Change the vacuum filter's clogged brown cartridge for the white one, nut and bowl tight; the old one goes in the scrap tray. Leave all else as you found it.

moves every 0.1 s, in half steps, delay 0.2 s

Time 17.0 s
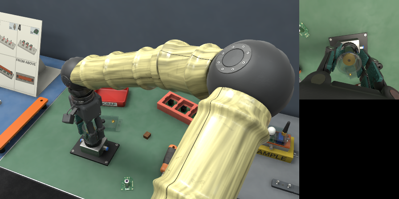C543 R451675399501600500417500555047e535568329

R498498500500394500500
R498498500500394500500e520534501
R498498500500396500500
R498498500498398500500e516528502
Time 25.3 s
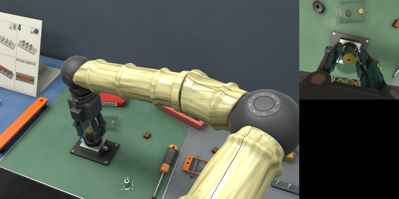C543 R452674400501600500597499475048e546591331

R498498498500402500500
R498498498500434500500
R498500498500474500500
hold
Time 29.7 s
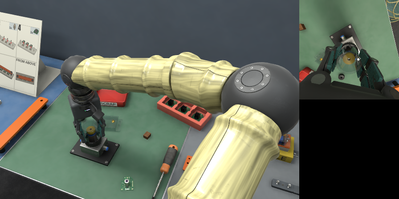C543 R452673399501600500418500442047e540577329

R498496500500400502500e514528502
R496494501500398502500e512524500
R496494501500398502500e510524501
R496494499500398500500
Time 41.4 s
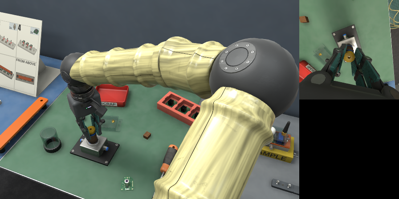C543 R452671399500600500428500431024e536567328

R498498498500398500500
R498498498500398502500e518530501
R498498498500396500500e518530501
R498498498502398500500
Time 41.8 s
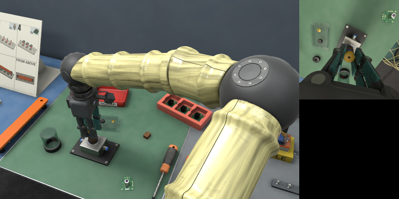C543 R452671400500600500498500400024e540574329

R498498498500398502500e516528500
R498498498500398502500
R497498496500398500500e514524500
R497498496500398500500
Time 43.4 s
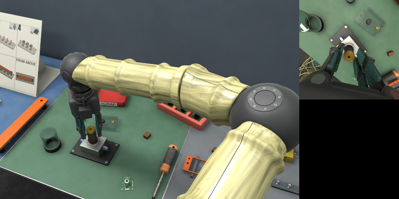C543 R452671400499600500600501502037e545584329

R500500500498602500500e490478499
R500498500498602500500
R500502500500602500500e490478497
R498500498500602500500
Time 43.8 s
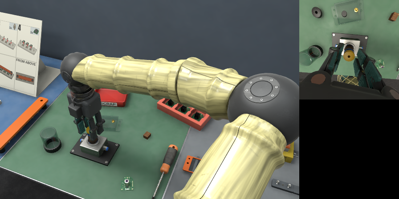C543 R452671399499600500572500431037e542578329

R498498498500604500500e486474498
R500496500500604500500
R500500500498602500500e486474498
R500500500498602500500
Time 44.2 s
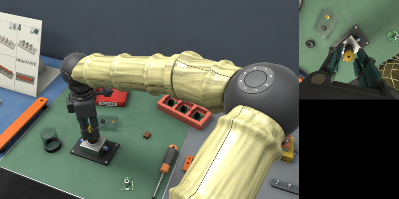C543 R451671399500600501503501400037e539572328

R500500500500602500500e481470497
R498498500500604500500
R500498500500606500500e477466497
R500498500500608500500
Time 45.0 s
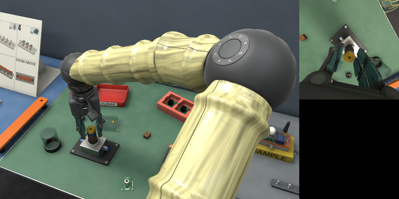C543 R452671399500600500400500500037e528557326

R500500498500610500500e458456492
R500500500500612500500
R500500500500612500500e446454492
R498498500500612500500
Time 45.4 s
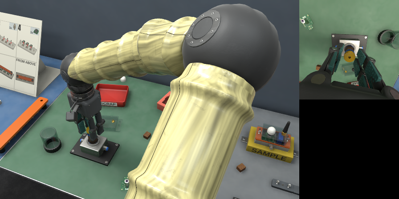C543 R452671399500600500432500574037e519547325

R498498500500616502500e436454491
R498498500500574502463
R500500498500478500500
R502500500500408498500e556538508
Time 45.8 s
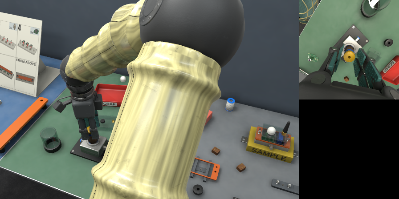C543 R452671399500600501509499600037e507539323

R502500498500388500500
R500500498500384500500e564552509
R500500498500384500500e558552508
R500500498500386500500e553552506
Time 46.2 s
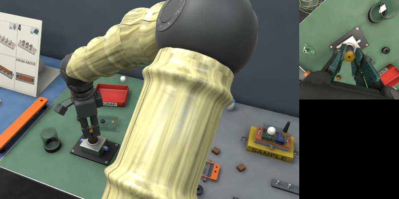C543 R452671399500600500449499586024e519548325

R500500498500388500500
R500500498500390500500e541546506
R500500498500392500500e539546506
R500500498500392500500e535544505
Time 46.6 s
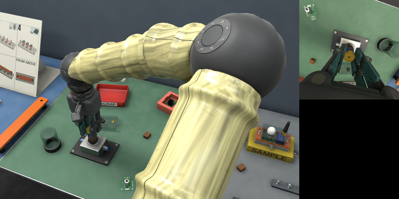C543 R452671400500600500402500519024e529558326

R500500498502390500500
R500500498502390500500e527538504
R500500498500394500500e527540504
R500500498500394500500e523536505
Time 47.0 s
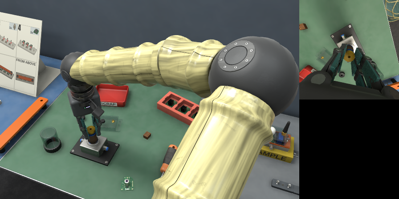C543 R452671400499600500419500441024e535566327

R500500498502394500500e521534503
R500498498502396500500
R500498498502398500500e516530502
R500498498502396500500
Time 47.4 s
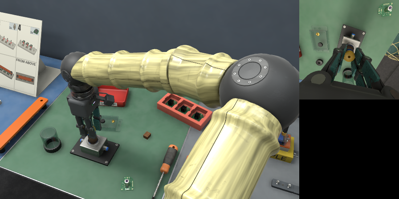C543 R452671400499600500485500401024e539573328

R500498498502396500500e516528502
R500498498502396500500
R500498498502396500500e514530502
R500498498502398500500
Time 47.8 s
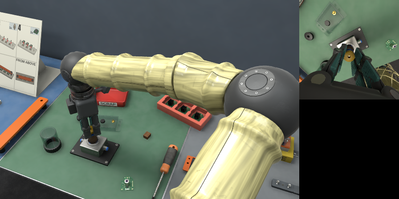C543 R451671400500600500559500419024e542579329

R500498498502396502500e512524500
R500498498502396502500
R500498498502396502500e510524501
R500498498500400502500
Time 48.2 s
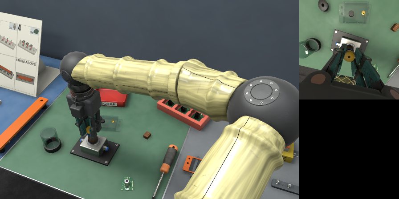C543 R451671400500600500599500484024e544584329

R500498498500432502500e506518501
R500498498500472500500
hold
hold
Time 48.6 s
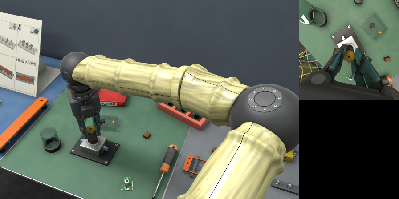C543 R451671400500600500591500542024e545587330

R500498498500542502513
R500498498500586502500e497486496
R498498498500604500500
R498500500498604500500e492480499
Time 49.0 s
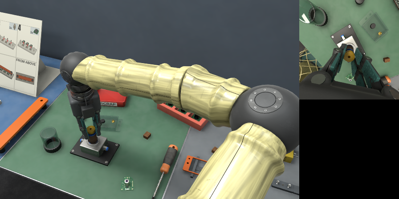C543 R452670399499600500598500522036e545585329

R500500500500602500500e494482499
R500500500500602500500
R500500500500604500500e490476497
R498498500500602500500
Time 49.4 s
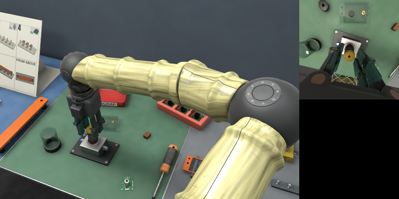C543 R452671399500600501585501447037e543580329

R500500500498602500500e490476497
R500498500498602500500
R500500500500602500500e487472496
R500498500500602500500e487476496
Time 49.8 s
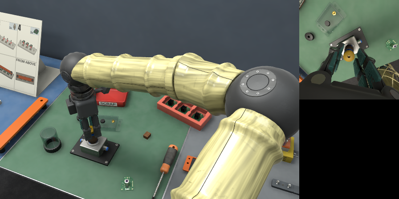C543 R452671399500600500522500402037e540575328

R498500498500604500500
R500500500500604500500e481468497
R498498500500604500500
R500498500498606500500e479468497
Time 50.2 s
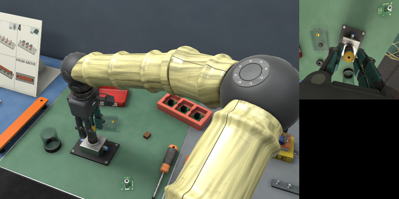C543 R452671399500600501447500415037e537568328

R498498498498608500500
R500500500500608500500e473464496
R500500500500606500500
R500500498500606500500e469462494
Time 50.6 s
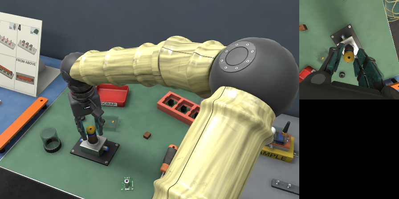C543 R452671399500600500402500480037e531560327

R500498500500608500500
R498498500500610500500e459456494
R498498500500612500500
R500500500500612502500e449454493
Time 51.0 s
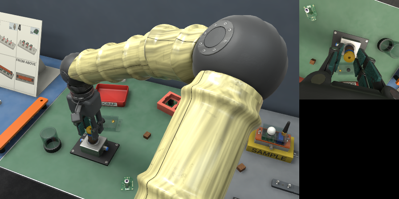C543 R452671399500600500418500558037e523551326

R500500500500612502500e446456492
R500500500500616500500e436454491
R500498500500574500463
R498496500500480500500
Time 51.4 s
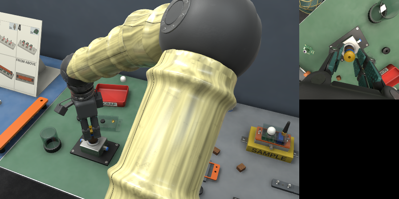C543 R452671399499600500490500600037e510541324

R502500498500408500500e554540508
R500500498500386500500e566552511
R500500498500384498500e562554509
R500500498500384500500
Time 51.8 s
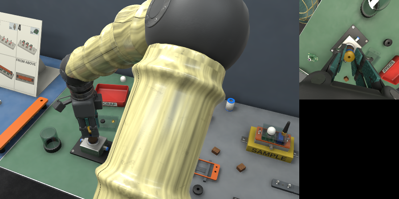C543 R452671399500600501469499595024e517546325

R500500498500386500500e551550507
R500500498500388500500
R500500498500390500500e541546506
R500500498500392500500
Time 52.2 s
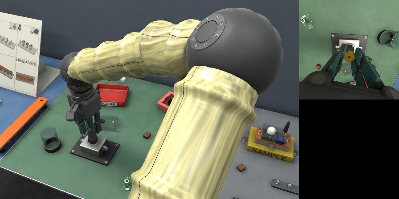C543 R452671399500600500408500538024e528556326

R500500498500392500500e533544505
R500500498500390500500
R500500498500392500500e527540504
R500500498502394500500
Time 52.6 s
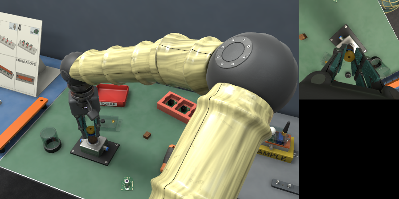C543 R452671400500600500409500459024e535565327

R500500498500396500500e523536503
R500500498500396500500
R500500498502396500500e519532503
R500500498502396500500
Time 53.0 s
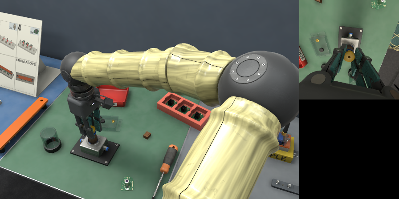C543 R452671400500600500466500406024e539572328

R500500498502396500500e516530502
R500500498502398500500
R500500498502396500500e514530502
R500500498502396500500
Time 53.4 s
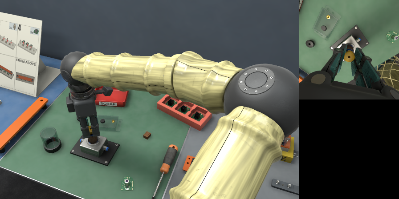C543 R452670400500600500542500409024e542578329

R500500498502396500500e512528502
R500500498500398500500
R500500498500398502500e512524500
R500500498500396500500
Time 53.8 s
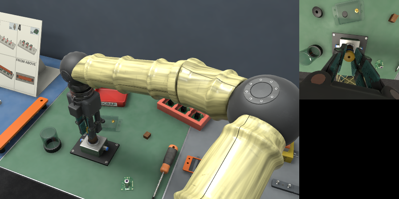C543 R451670400500600500594500465024e544583329

R500500498500400500500e510524501
R500500498500432500500
R500500498500472500500
hold
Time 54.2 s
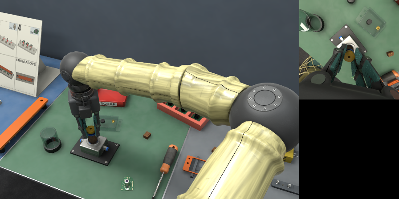C543 R451670400500600500593500537024e546588330

hold
R500500498500544500513
R500500498500588500500e497484496
R500500498500604502500
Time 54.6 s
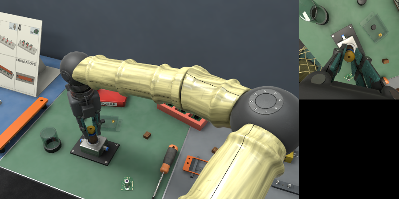C543 R451670400500600500592500539024e545586330

R500498500500604502500e495482497
R500498500498604500500
R498500500498602500500e490480499
R498498500500602500500
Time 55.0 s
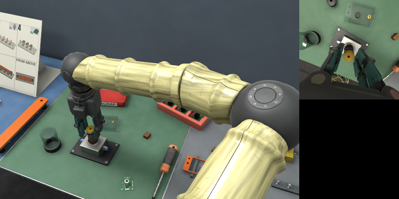C543 R452670399499600500593501464037e544582329

R500498500500604500500e490476497
R500498500500604500500
R500500500500602500500e488476498
R500500498498602500500
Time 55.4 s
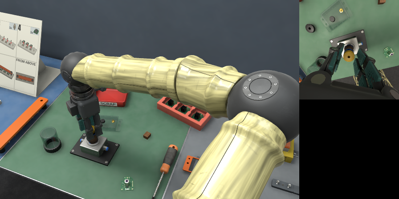C543 R452670399499600500540501409037e541577328

R500500498498602500500e486474498
R498498500500602500500e486474498
R500500500500604500500
R500498500500606500500e479468497
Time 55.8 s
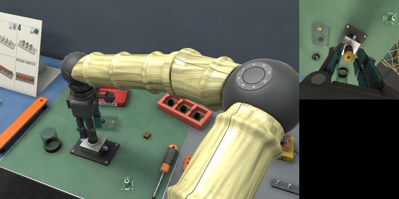C543 R452671399500600500465500406037e539571328

R498498500500606500500
R500500500498606500500e477466497
R500498500498606500500
R500500500500608500500e473462494
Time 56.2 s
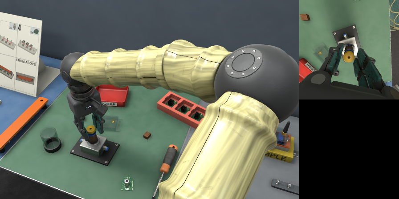C543 R452671399500600501408500460037e534563327

R498498498500608500500
R498500498500608500500e465460495
R498498500500610500500
R500500500500612502500e456456492
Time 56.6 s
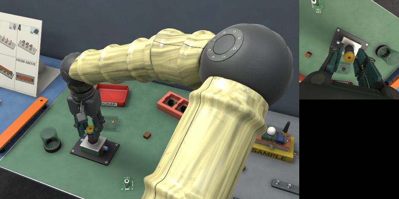C543 R452671399500600500408500539037e526554326

R500498500500612500500e454456492
R500498500498614500500
R498498500500614500500e436452491
R498498500500572500463
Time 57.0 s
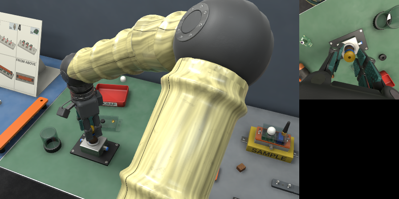C543 R452671399500600500469500595037e515544324

R500498498500480500500
R502500500500410500500e553538506
R502502498500386500500
R502502498500384500500e560552509
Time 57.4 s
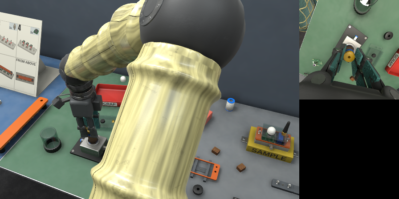C543 R452670399500600500490500599024e515544324

R500502498500386500500e556552508
R500502498500386500500e550552507
R500502498500388500500
R500502498500388500500e541546506
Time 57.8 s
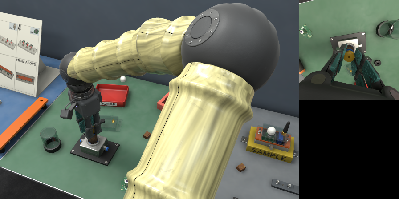C543 R452670399500600500418500558024e526555326

R500502498500388500500
R500502498500390500500e533544505
R500500498502392500500
R500500498500390500500e527540504
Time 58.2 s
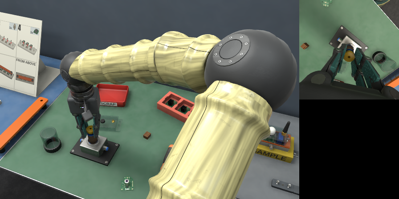C543 R452670399500600500402500479024e534564327

R500500498500390500500
R500500498502394500500e523536503
R500500498502396500500
R500500498500394500500e519534503
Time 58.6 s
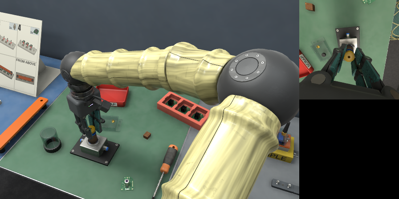C543 R452670399500600500448500415024e539571328

R500500498502394500500
R500500498502394500500e516530502
R500500498502394500500
R500500498502396500500e512530502
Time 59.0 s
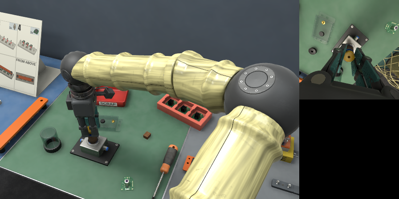C543 R452670400500600500523500403024e542577329

R500500498502394500500
R500500498502394500500e510526503
R499500496502394500500
R499500496500394500500e512524500
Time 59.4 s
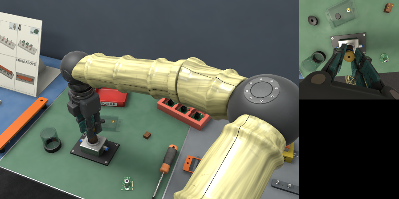C543 R452670400500600500585500447024e544582329

R499500496500396500500
R499500496500400500500e512526500
R499500496500430500500
R499500496500470502500
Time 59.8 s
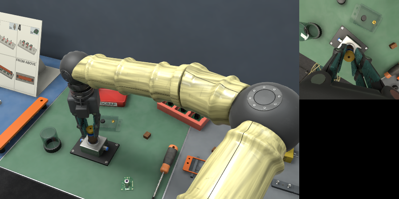C543 R451670400500600500598500521024e545587330

hold
R499500496500498500500
R500500500500500500500
hold
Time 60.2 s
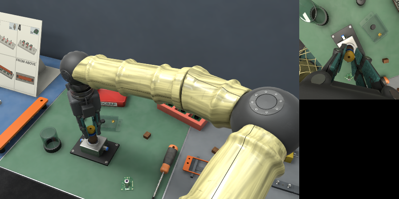C543 R451670400500600500591500542024e546588330

hold
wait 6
R500500498500542500513
R500500498500584500500e497484496
R500500498500600500500
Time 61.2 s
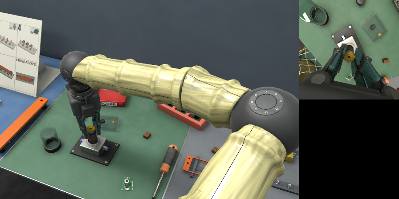C543 R451670400500600500593500538024e545587330

R500500498500602502500e495482497
R498498498500604502500
R500500498498602500500e492480499
R500498500498602500500
